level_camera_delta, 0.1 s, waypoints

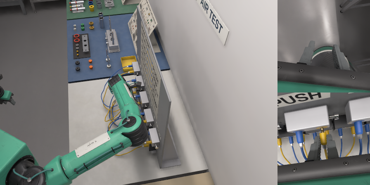R -12 1163 929, 46 88 9, 19 0 -98, 14. L -743 1193 955, 4 96 26, 99 -1 -15, 40. Base. Camera 1355, 0 76 65, 100 0 0

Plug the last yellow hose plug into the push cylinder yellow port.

R505501500500501499486 L501500500500500500500 B500500500
